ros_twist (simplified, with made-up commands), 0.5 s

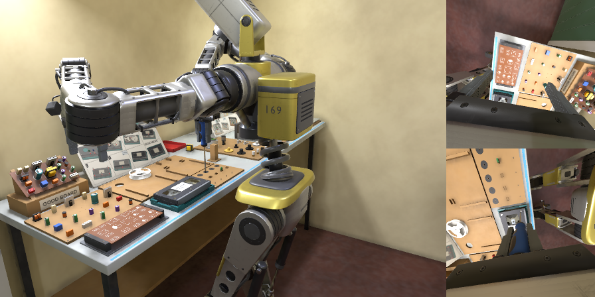R 241 -23 993, 0 0 -100, -100 -4 0, 25. L 324 375 1042, 0 0 -100, 100 0 0, 110. Base. Camera -421 881 1304, 52 -80 -30, -84 -54 -2

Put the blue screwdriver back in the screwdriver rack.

right_twist: {linear: {x: 0.042, y: -0.073, z: 0.021}, angular: {x: 0.00, y: 0.00, z: -1.70}}
right_gripper: {position: 0.000}
left_twist: {linear: {x: 0.000, y: 0.000, z: 0.000}, angular: {x: 0.00, y: 0.00, z: 0.00}}
left_gripper: {position: 0.110}
cmd_vel: {linear: {x: 0.000, y: 0.000}, angular: {z: 0.000}}
